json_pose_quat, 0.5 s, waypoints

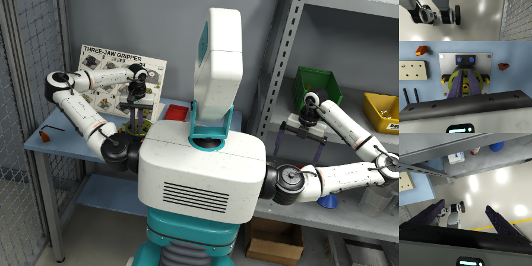R 349 -320 182, 0 0 -100, -34 -94 0, 128. L 453 309 100, 0 0 -100, -16 99 0, 16. Base. Camera -704 -26 969, 81 5 -58, 15 -98 12
{"right": {"position": [0.349, -0.320, 0.182], "rotation": [0.001, 0.985, -0.171, -0.002], "gripper": 0.128}, "left": {"position": [0.453, 0.309, 0.100], "rotation": [0.000, 0.082, -0.997, 0.001], "gripper": 0.016}, "base": [0.000, 0.000, 0.000]}

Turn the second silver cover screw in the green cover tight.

{"left": {"position": [0.453, 0.308, 0.099], "rotation": [0.000, 0.335, -0.942, 0.002], "gripper": 0.001}}
